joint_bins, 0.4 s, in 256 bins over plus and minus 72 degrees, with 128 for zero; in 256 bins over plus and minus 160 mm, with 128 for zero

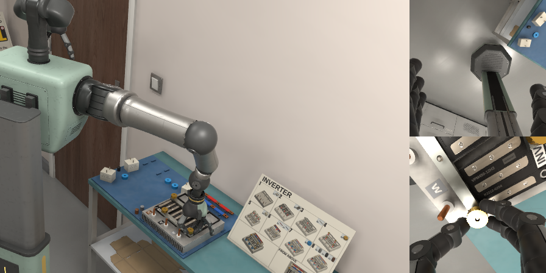R joints 69 106 -116 114 -45 -12 144, 194 -546 88, -1 0 -100, 62 -79 0, 18, tips 0 -18 144, 23 11 147, 0 17 146, -23 77 145. L joints 150 37 -120 113 -83 46 -114, 438 209 547, 0 0 -100, 0 -100 0, 126, tips 0 76 145, 23 -74 147, 0 -74 147, -23 -74 147. Torso joints 923. Base. Camera -1084 -878 1239, 84 22 -49, 33 -93 14

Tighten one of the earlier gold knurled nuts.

128 128 128 128 128 128 128 63 128 122 128 128 138 127 128 133 128 128 142 121 128 128 128 128 128 128 128 255 128 128 128 128 128 128 128 128 128 128 128 128 128 128 128 128
